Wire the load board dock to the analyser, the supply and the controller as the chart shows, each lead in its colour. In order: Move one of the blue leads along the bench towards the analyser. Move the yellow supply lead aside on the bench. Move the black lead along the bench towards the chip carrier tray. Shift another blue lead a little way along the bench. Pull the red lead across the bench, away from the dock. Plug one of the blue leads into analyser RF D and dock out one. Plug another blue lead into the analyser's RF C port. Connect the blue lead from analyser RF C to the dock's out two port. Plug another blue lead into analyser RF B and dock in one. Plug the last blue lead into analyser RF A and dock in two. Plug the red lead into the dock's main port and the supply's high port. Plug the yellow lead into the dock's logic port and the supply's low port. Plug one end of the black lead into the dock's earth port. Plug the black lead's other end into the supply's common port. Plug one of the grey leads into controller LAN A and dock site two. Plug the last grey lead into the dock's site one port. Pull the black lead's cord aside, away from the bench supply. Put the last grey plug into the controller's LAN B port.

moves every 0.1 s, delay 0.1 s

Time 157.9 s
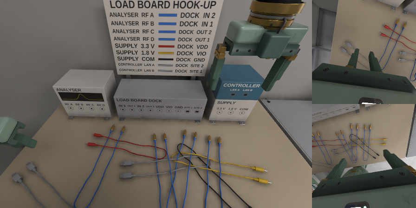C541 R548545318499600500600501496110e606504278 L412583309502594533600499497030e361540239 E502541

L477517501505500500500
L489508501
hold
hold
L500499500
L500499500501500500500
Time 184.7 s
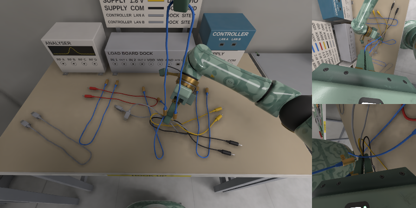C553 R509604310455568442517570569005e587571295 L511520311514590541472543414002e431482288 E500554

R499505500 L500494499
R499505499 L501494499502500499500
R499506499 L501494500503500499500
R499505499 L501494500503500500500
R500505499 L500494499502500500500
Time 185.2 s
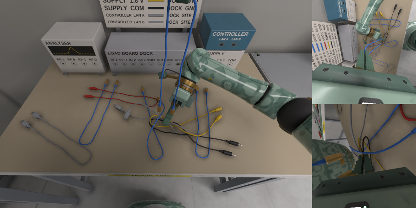C553 R508607310455568442517570569005e586572295 L511517311515588545473548416002e430481287 E500554

R500506500 L501495499502500499500
L501496499502500499500
hold
hold
hold
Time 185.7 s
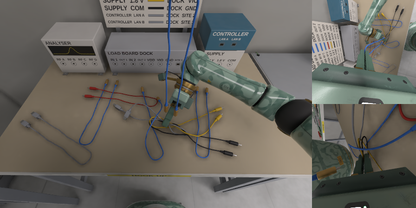C553 R508608310455568442517570569005e586573295 L511515311516587548473550418002e431480286 E500554

hold
R500500499
hold
hold
hold
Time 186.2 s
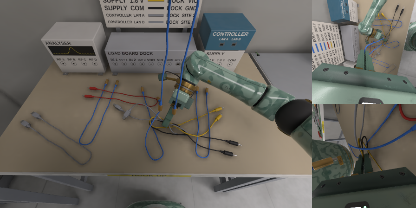C553 R508608310456568442517570569005e586573294 L511515311516587548473550418002e431480286 E500554

hold
hold
hold
hold
hold
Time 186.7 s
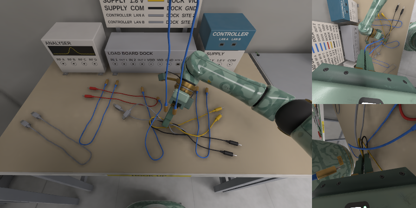C553 R508608310455568442517570569005e586573294 L511515311516587548473550418002e431480286 E500554

hold
hold
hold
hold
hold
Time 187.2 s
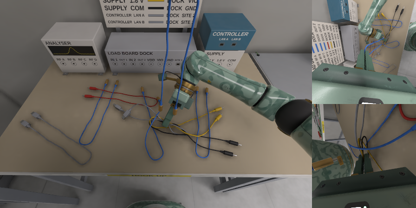C553 R508608310455568442517570569005e586573294 L511515311516587548473550418002e431480286 E500554

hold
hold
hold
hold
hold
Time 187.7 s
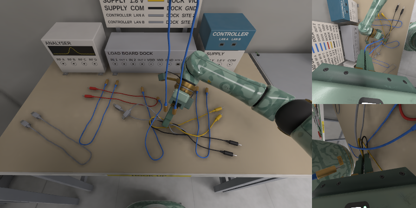C553 R508608310455568442517570569005e586573294 L511515311516587548473550418002e431480286 E500554

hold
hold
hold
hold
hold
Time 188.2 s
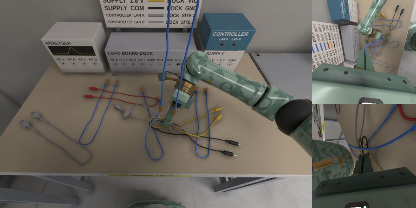C553 R508608310455568442517570569005e586573294 L511515311516587548473550418002e431480286 E500554

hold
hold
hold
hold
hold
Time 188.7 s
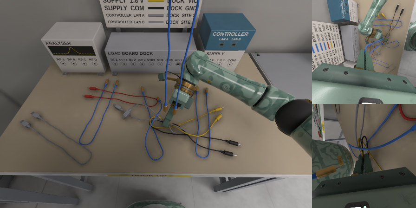C553 R508608310455568442517570569005e586573294 L511515311516587548473550418002e431480286 E500554

R500500500500500500520 L496500501
L492500503
L486501505499499500500
L481503507498498501500
R500499499 L475504509498497501500
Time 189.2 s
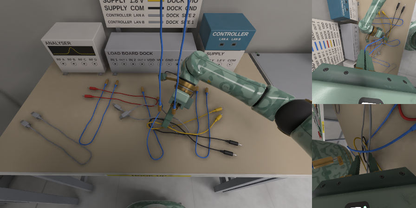C553 R508609310455568442517570569025e586573294 L507515312515587547474549417002e428481286 E500554

R500499500 L469505512498497501500
R501498502 L462505514498497501500
R503495505 L457506516497497501500
R506491510 L450507519496496501500
R509488514 L445507522496495501500
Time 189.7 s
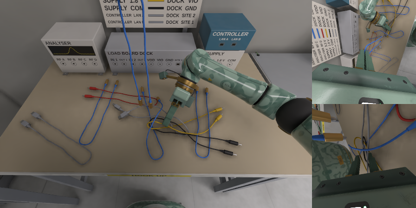C553 R509607312456568442517570569025e586573295 L488518320512589544478545414002e413486287 E500554

R513484518502503499500 L439508524496494501500
R517479518504507499500 L436509525496494502500
R522472516508513498500e527488493 L435509525496495502500
R529469514511518497500 L434509526496494501500
R536470509512521495500 L433509526496494501500
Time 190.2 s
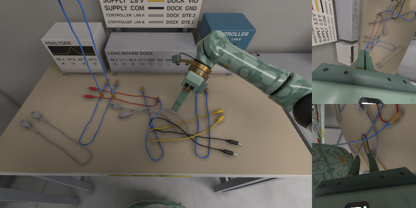C553 R516598320451572451525566571025e593566295 L459522333507592539485539409002e394498283 E500554

R543475505513523494500 L434509525496494501500
R552483499513525493500 L437508524497495501500
R558491493512525492500 L443507523497495501500
R564496489511525491500 L448506521497495501500
R565499488511525491500 L454506518498496501500
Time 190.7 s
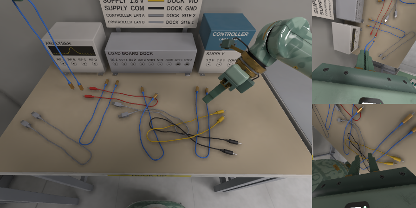C553 R544587320449586496566541563025e619557277 L423528348503595531494531405002e383508279 E500554

R566500487510525489500 L460505516498496501500
R564500487509525488500 L466503513499497501500
R565500488508526488500 L473502511499498501500
R565499488507526488500 L478502509499498501500
R561499488506525487500 L485501507
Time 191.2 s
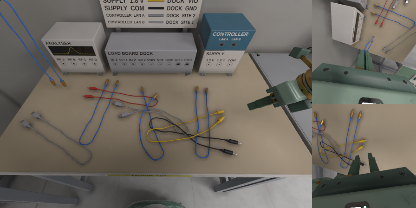C553 R578587314474592531594516530025e637541244 L405530355501596528499528404002e382512279 E500554

R555499489504522488500 L490501504500499500500
R541499492503516491500 L496502501500499500500
R526500495502511494500 L499504497
R513501497 L500509493
R504500499 L500514490
